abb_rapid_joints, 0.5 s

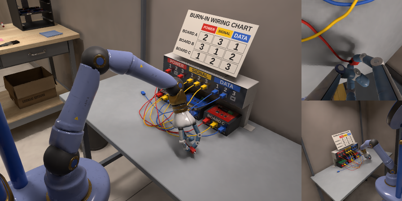R joints -21 30 -39 99 -16 55 97, 495 -196 894, -9 -51 -86, -17 -84 52, 22, tips 0 28 101, 14 4 144, -14 4 144. Torso joints 415. Base. Camera -133 -618 1569, 59 61 -53, 73 -68 3
MoveAbsJ [-20.7,30.2,-38.7,99.5,-15.6,55.2,96.6], vmax, fine, tool0;
g_MoveTo 22.4;
Set_thumb [0.0,27.9,101.3];
Set_index [14.3,4.3,143.5];
Set_middle [-14.1,4.1,143.8];
Set_torso [414.7];
Set_base [0.0,0.0,0.0];

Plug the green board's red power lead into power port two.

MoveAbsJ [-37.1,9.4,-42.4,121.6,-25.3,57.1,111.1], vmax, fine, tool0;
g_MoveTo 7.7;
Set_thumb [0.0,28.7,101.9];
Set_index [-1.3,3.0,135.8];
Set_middle [1.8,1.9,136.0];
